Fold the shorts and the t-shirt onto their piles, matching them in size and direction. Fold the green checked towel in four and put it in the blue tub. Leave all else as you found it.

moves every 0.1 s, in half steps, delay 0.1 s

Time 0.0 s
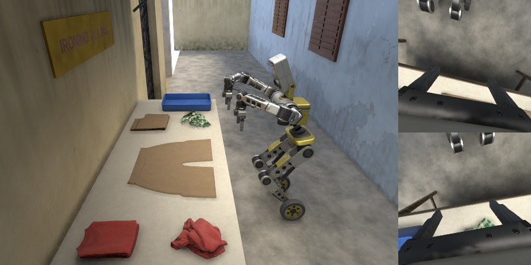C527 R554701752500600500503500400110e593658811 L564699657500600501504501400110e620657612

hold
B501500504
B503500513
B507500526
R500500498 B511500538
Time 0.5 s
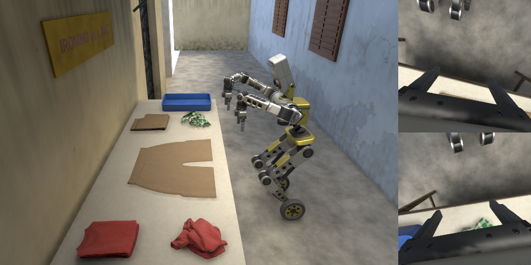C527 R552700747500600500508500400110e589658808 L566699652500600500508500400110e623657610

L500500498 B513501549
R500500498 L501500498 B515501559
B518501566
B519501571
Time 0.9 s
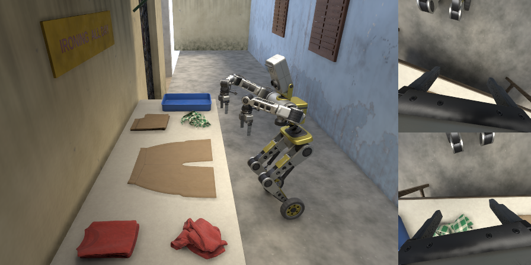C527 R543700725500600500525500403110e568658791 L573699634500600500525501403110e637657602

R500502498 B520501574
B520501574
B519502572
B518502568
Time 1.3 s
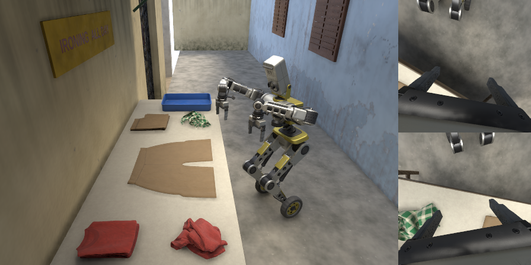C527 R537701695500600500546500411110e547658765 L587699614500600500546501411110e657657597

B516501562
L500500500 B514500554
R499500502 B511500543
B508501532
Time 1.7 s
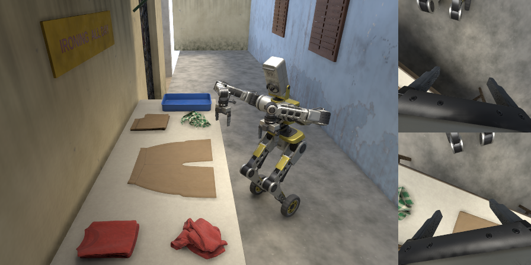C527 R537701674500600500559500419110e537658747 L600699602499600500559501420110e669657596

L498500500 B505501519
R500498502 B503500507
L497500503 B509499501
R499500502 L499500502 B521500501
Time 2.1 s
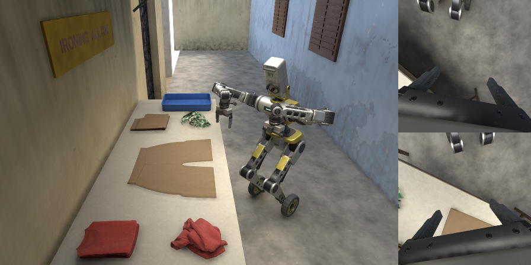C527 R537700667500600500563500422110e533658738 L603699598499600500563501423110e674657595

B535500503
B546500505
B554500505
B559501505
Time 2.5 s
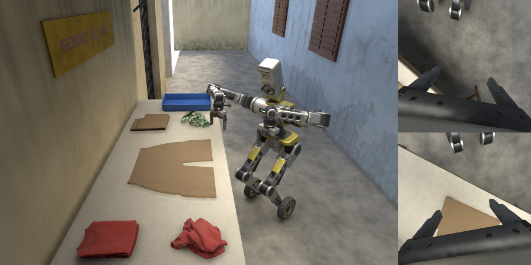C527 R523701654500600500564500423110e518658725 L590699585499600500564500423110e661657583

B561501506
B558500506
B552500505
B543500504
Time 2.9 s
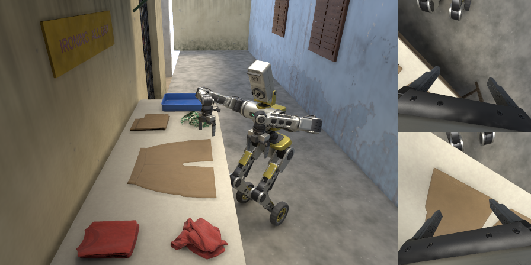C527 R506701637500600500565500424110e502658710 L574700569500600500565501424110e647657571

B532500503
B519500502
hold
B500500500
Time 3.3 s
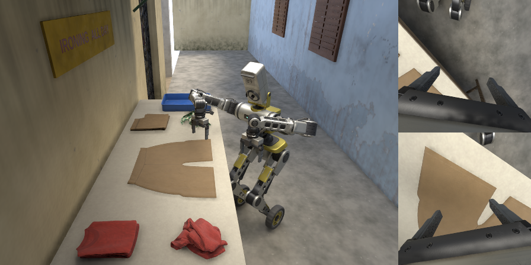C527 R497701628500600500566500425110e490658699 L565700561500600500566501425110e636657561

B500500500
B503500500
B504500500
B505500500
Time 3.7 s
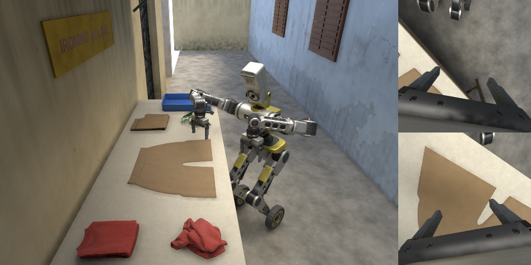C527 R497701627500600500566500425110e490658698 L565700560500600500566500425110e636657561

B506500501
B506500501
B507500501
B507500500
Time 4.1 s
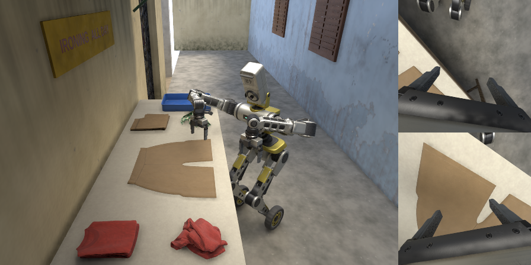C527 R495701626500600500566500425110e488658696 L563699559499600500566501425110e634657559

B508500500
B509500501
B509500501
B509500501
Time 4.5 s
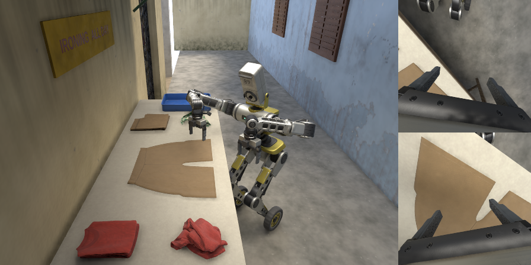C527 R492701623500600500566500425110e485658694 L560700556500600500566501425110e632657556

B510500501
B510500501
B510500501
B511500501
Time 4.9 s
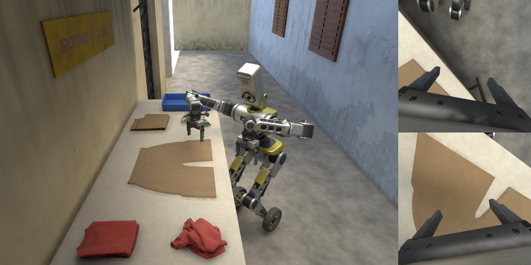C527 R489701620500600500566500425110e482658690 L558699553500600500567501425110e629657554

B511500501
B510500501
B510500501
B510500501
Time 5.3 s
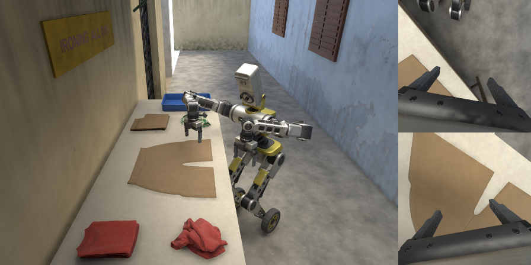C527 R486701616500600500567500425110e478658687 L555699550499600500567501426110e626657551

B510500501
B510500501
B510500501
B509500501
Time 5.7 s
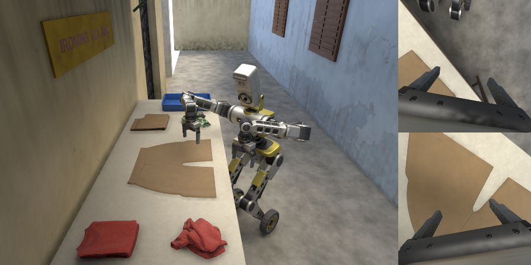C527 R483701613500600500567500426110e476658684 L552699547500600500567501426110e623657548

B508500501
B507500500
B507500500
B506500501
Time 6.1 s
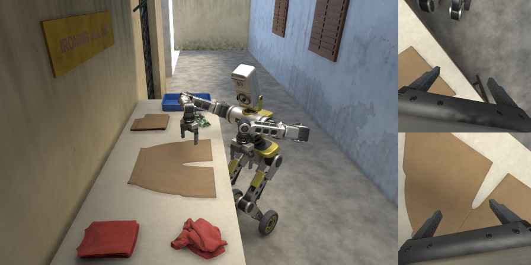C527 R480701610500600500567500426110e472658681 L549699544500600500567501426110e620657546

B505500501
B504500500
B504500500
hold
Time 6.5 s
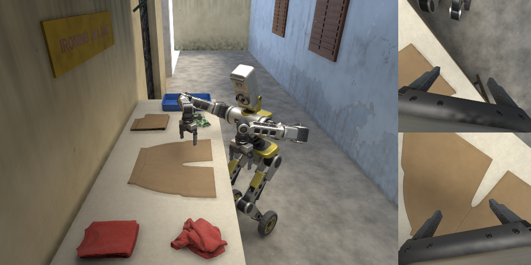C527 R479701609500600500567500426110e471658680 L548699543500600500567501426110e619657544

B502500500
hold
R500500500
hold
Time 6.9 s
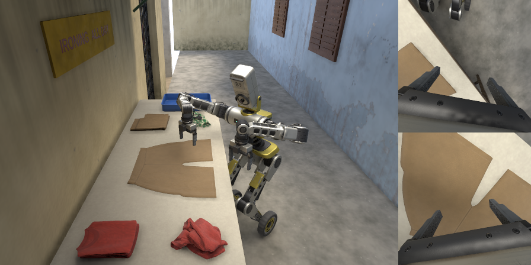C527 R478701609500600500567500426110e470658679 L547699543500600500567501426110e619657544

hold
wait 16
B498500500
B490500500
B475500500
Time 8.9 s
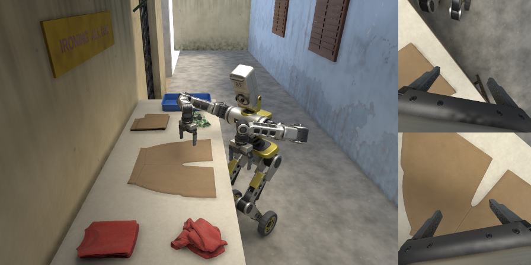C527 R479701609500600500567500426110e472658680 L548700543500600500567501426110e620657545

B460500500
B451500500
B450500500
B456500500
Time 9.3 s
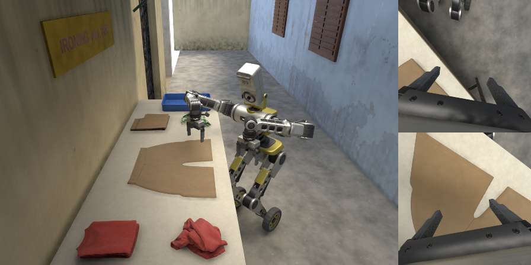C527 R494701623500600500567500426110e486658694 L563699557500600500567501426110e634657558

B468500500
B484500500
B497500504
B503500514
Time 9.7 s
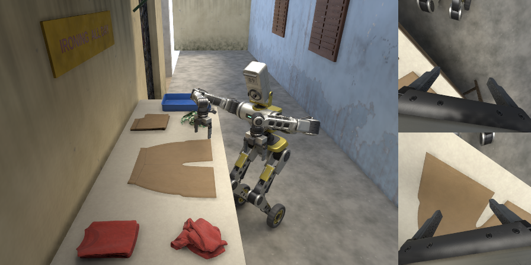C527 R501701629500600500567500426110e493658699 L571699563499600500568500426110e642657565

B504500526
L502500500 B503500537
R501500498 L502500500 B503500547
B504500556
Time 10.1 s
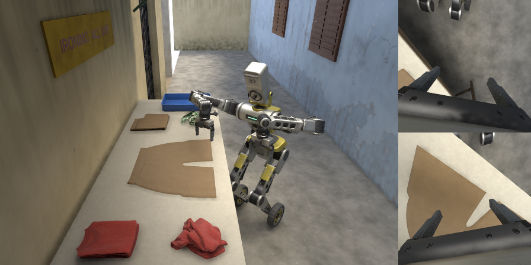C527 R506701616500600500575500434110e491658686 L582699559500600500575500434110e653657568

L502500500 B504500564
B504501569
B505501573
R502500500 B506500575
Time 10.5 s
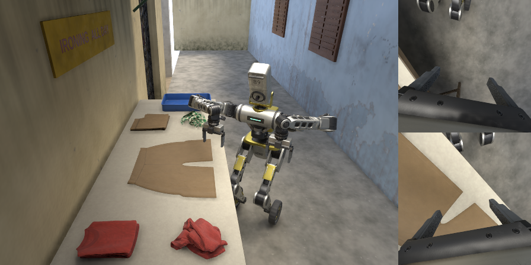C527 R521701595500600500587500451110e491658660 L608699555499600500587501451110e675657579

L500500500 B506500576
B505500574
B505501569
B504501563
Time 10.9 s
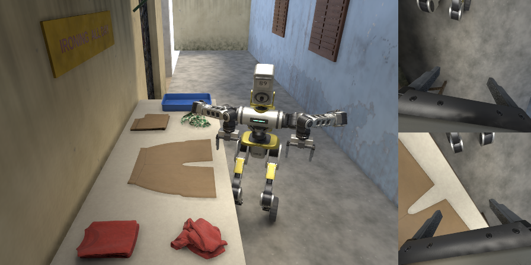C527 R541701576500600500596500472110e498658632 L635699556499600500596501472110e695657595

B504500556
B503500548
R498500500 B503500537
R498500500 B502500526
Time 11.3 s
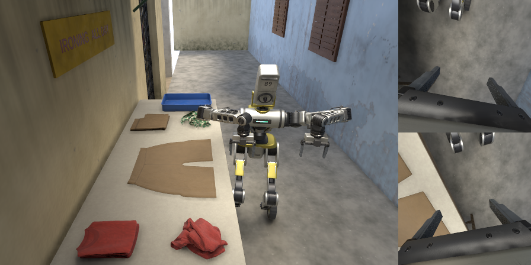C527 R556701567500600500599500485110e504658618 L651699561499600500599501486110e704657606

L498500499 B501500514
R496500501 L496500499 B502500501
R498500500 B509500486
B519499469
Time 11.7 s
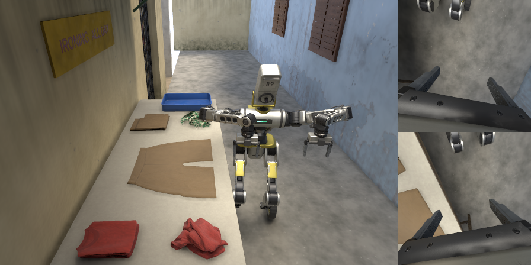C527 R557700565500600500599500487110e505658613 L653699560499600500599501488110e706657607

R498502499 B528499454
L497500497 B535498443
L498500499 B539498436
B541498434
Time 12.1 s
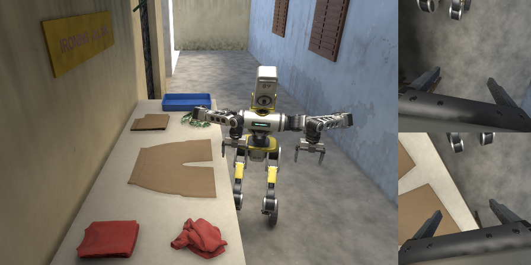C527 R537701560500600500596500471110e493658616 L630699538499600500596501471110e690657576

B539498437
B534498444
B526498456
B517499471
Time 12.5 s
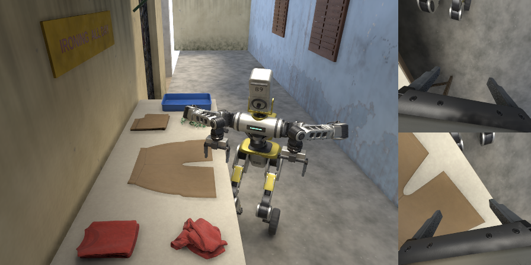C527 R516701558500600500590500456110e484658620 L605700522500600500590500456110e673657553

B507500488
R504498499 L504500501
hold
hold
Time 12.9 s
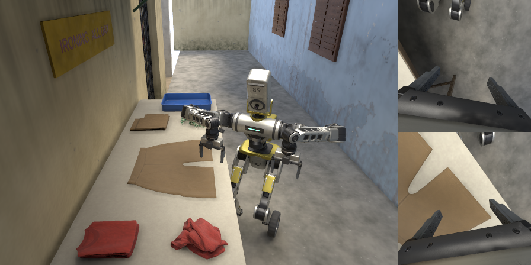C527 R512700558500600500588500453110e481658621 L600700519499600500588501453110e666657545

hold
hold
R485500499498502500500 L487502499500494500500
R468502497497504503495 L473502498500486500495
R452504495495508505500 L458504498500480500500
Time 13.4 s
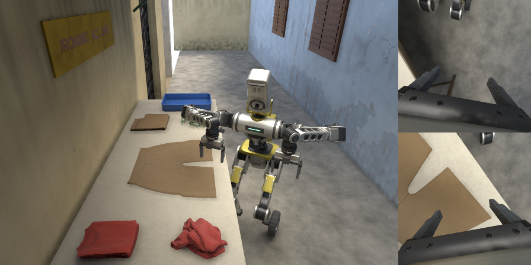C527 R510700558499600499588500452109e480658623 L598700519499600500590501456110e664656544

R439506494493510506500 L448506496500474500500
R429506495491512506500 L439508496500468500500
R422506494491512506492 L433508496500466500492
R422506494492512508500 L433510496500466500500
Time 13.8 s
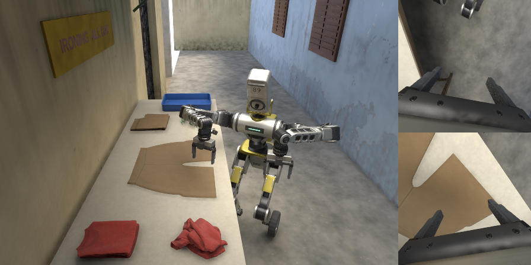C527 R496702556495600494584501445097e476661628 L586701518500600500597500477097e652654541

R422508494490514509500 L434510498500464500500e436486497
R424508494490514509500 L436508497498464500500
R427508495490512509492 L436506497498464500492
R429508495492512508500 L438510499500464500500
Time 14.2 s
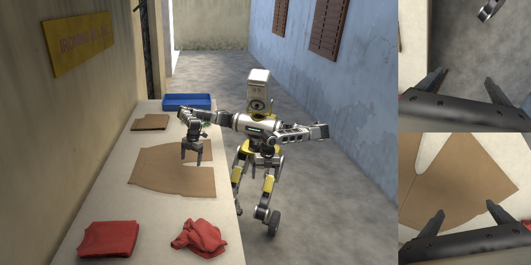C527 R481703555489599488579502438097e474662631 L573703518500600500600500500097e641652541

R429510495492514508500e493504514 L440510498500466500500
R429510495490514509500e494502516 L442512498498466500500
R433508496489512507493 L442512498499464502493
R436508497489512507500 L444510497500464502500
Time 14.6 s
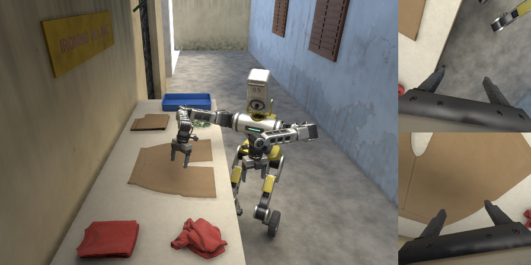C527 R463706554481596482571501430082e471664635 L558705517500600500595500531082e624653542

R435510495492514508495 L446510499500466500495
R437512495492514510500 L448512498500466502500
R439510496492512510496 L450512498501466504496
R440510498494512510500 L451512500504466507500
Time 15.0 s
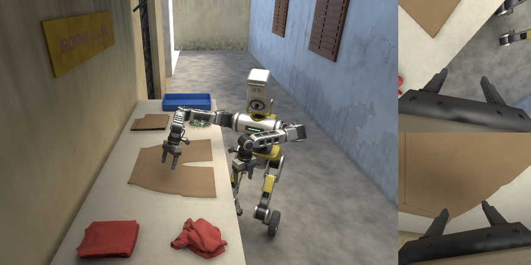C527 R449708553473594478564501423073e470667636 L546708517499600501583500555073e611656544

R440512498494512510496 L451512502504466509496
R441512496494512510500 L452512499502466508500
R442512498494514510496 L453512501504466507496
R444514497496514509500 L453514503504466509500
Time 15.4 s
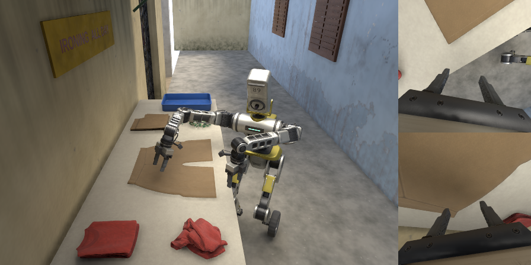C527 R436710552464591477556501417065e470669635 L535710517493600502566503575065e603660546

R446514497496512509496 L455514503504466509496
R446512497494512510500 L455514503504466509500
R446514499494512510496 L456514504502466508496
R448514498494512510500 L458516506502466508500
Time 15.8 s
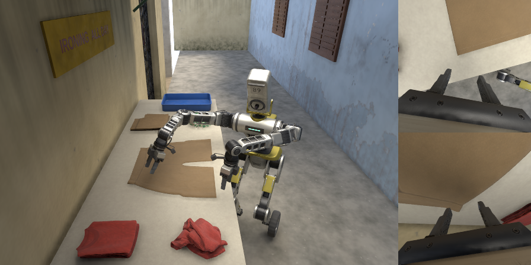C527 R423713552456587478547502412057e471671632 L525714517486599503543503590057e596664549

R450516498494512510496 L460516505504466509496
R452516497494512510500 L460516505504466509500
R454516497494512510500 L463514507504466507500
R456514498496512509500 L466514506504468507500
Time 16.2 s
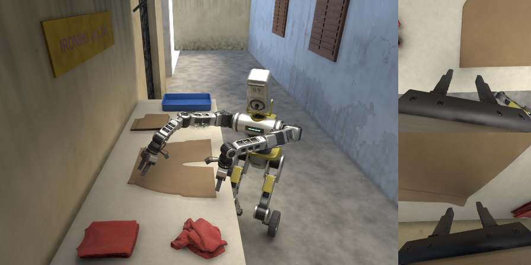C527 R412717551448583479539501408053e472674628 L516717519479598502518502598053e591667552

R463514499496510507495 L472514505504472507495
R473510498498508507500 L478510503501480506500
R482506500497506505500 L484506502501486504500
R491504498 L492504502500492502500
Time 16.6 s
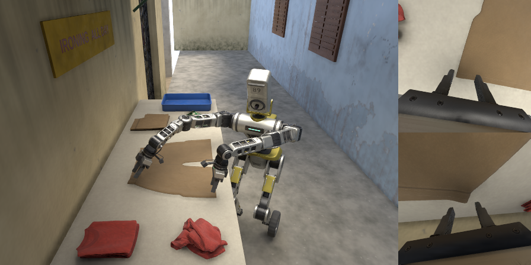C527 R405720551442579481532500405048e474677624 L510720520475597499499500600048e588669553

R496502501
hold
hold
R498506499 L500508500
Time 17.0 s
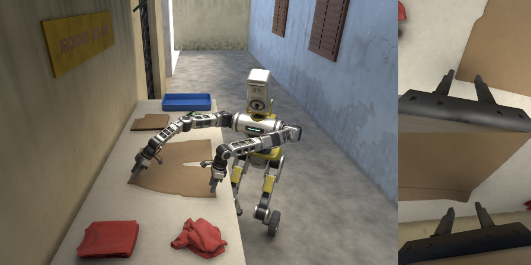C527 R404720551442579480531500405048e474677624 L510720520474597499496500600048e588669553

R495514497 L500516498
R493524498 L500524498
R491528498 L500530498
R491530496 L501532498
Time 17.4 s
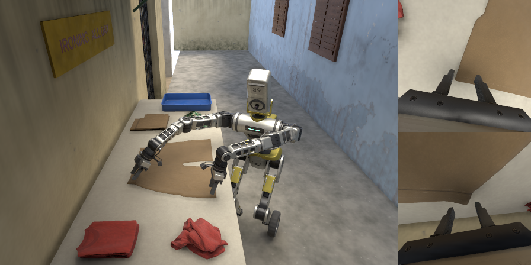C527 R403723551442579480531500405048e474679622 L510723520474597499497500600048e588671553

R491530496 L501532498
R493524498 L500526500
R496518499 L500518500
hold
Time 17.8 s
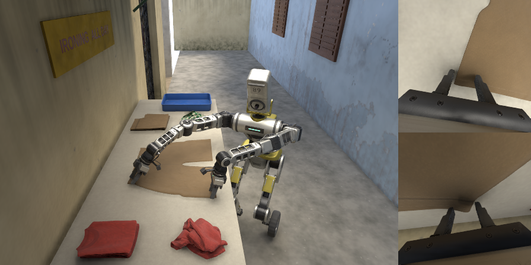C527 R401730550442579480531500405048e476683619 L510730520474597499497500600048e589674551

L500504500
R498502500
hold
hold
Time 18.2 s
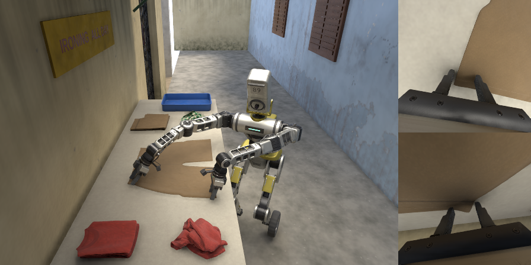C527 R401730550442579480531500405048e476683619 L510731519474597499496500600048e589674551

R500504500 L500502500
R500506500 L500506500
hold
hold
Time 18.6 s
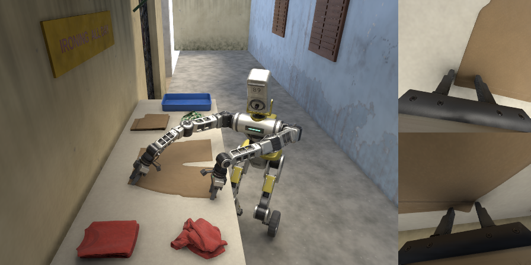C527 R401730550441579480531500405048e476683619 L510731519474597499496500600048e589674551

hold
R498510500 L500508500
R498512500 L500510500
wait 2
R499512502502500500493 L499510502500500498494e497496503
R497512505500500500490 L499510504500500498488
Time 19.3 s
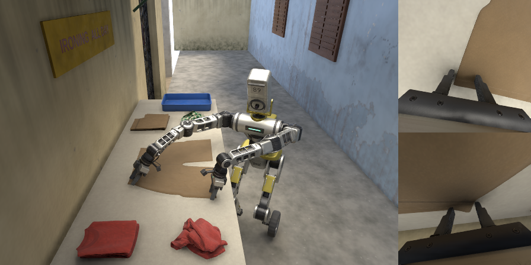C527 R401730550441578480531500405048e476683619 L510731520473596499496500600046e589674551

R497512505500500498493 L499510502
R497512505501500498490 L500510502500500498493
L499510506
R497512505500500498494 L499510504500500498493
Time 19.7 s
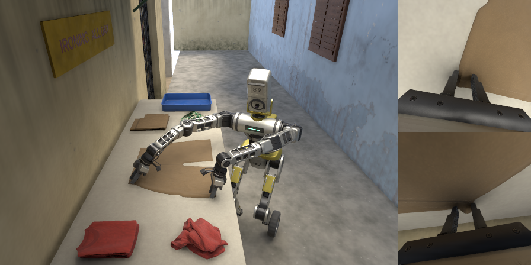C527 R401730551441578481531500405029e475683620 L510731521474596499496500600029e589673551

R498512507 L499510506
R496512509501500498493 L501510504500500500495
R496512509 L501510506
R494512510502502500493 L501510504500502498493
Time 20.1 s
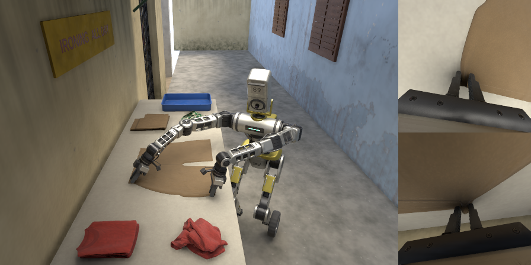C527 R401730552441578480532499405018e474683622 L510731522473596499496500600018e590672551

R495512512 L499510506
R495510512502500500494 L499510506500500498494
R493510514504500499494 L500510510500500498494
R492510516 L500508510
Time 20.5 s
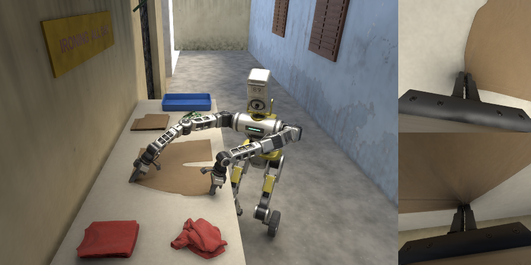C527 R400730553441578479532499405005e473682624 L510731523473596499496500600006e591671550

L500508508
R494510510502502500500
L501510504501500498490
hold
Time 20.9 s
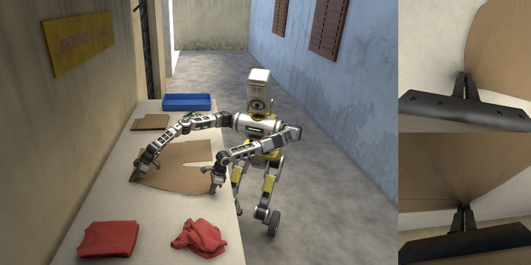C527 R400730554441578479532499405005e472682625 L510731524473596498496501600005e591671550

hold
R495504512501502498500 L499496506
R493494514 L500482510
R493482514501502498500 L501462514
